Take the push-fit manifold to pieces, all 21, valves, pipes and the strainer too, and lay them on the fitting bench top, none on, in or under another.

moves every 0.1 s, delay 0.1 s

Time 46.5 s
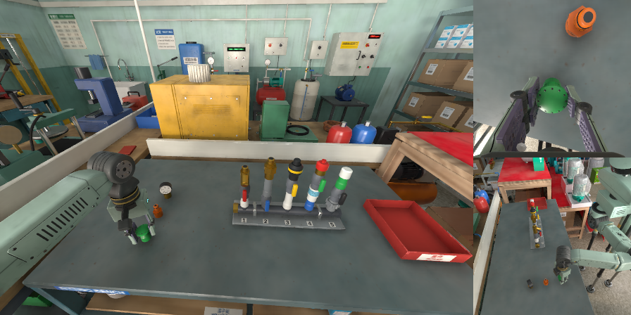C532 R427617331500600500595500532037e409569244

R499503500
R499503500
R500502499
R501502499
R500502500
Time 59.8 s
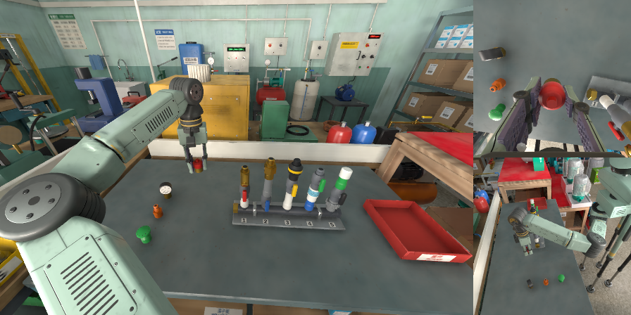C532 R463585374501600499599499514031e429551296

R475533509501499501500
R483536507
R489536504
R494533503
R497529502
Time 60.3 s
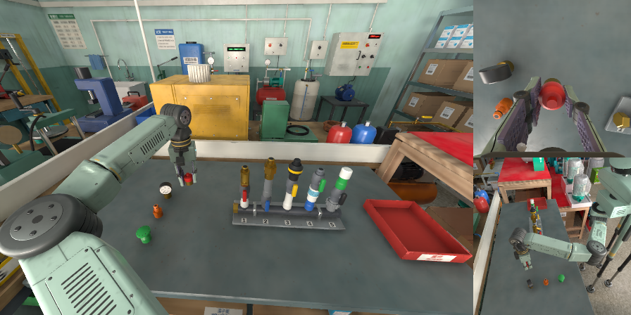C532 R453604378500600500599500515031e425561294

R499526500
R500519500
R501515500
R501512501
R500508501
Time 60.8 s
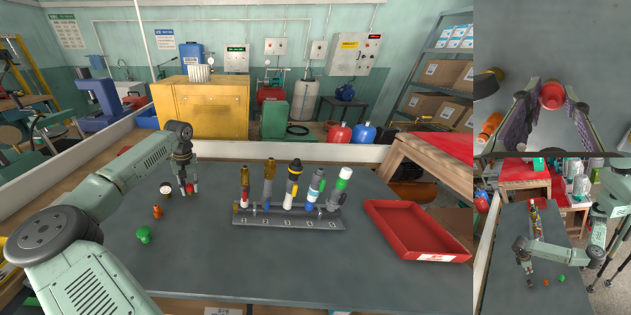C532 R452616378500600500599500515031e423567294

R500504500
hold
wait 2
R500501499
R499502499
R499502499
